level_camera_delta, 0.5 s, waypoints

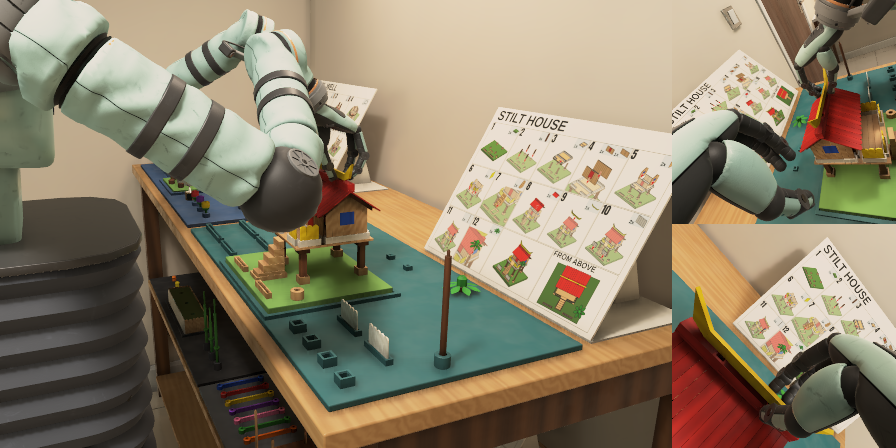R 8 200 968, 5 100 1, 91 -5 41, 12, tips 12 27 104, 17 51 105, 1 51 104. L -87 147 1145, -5 95 -31, -88 10 46, 30, tips 12 -18 105, 18 -61 105, 4 -60 106. Base. Camera 388, 0 28 96, 100 0 0

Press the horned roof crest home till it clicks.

R500495500500500500505t501498500i500503500m503503501 L500500500500500500501t500499500i500500500m500500500 B500500500
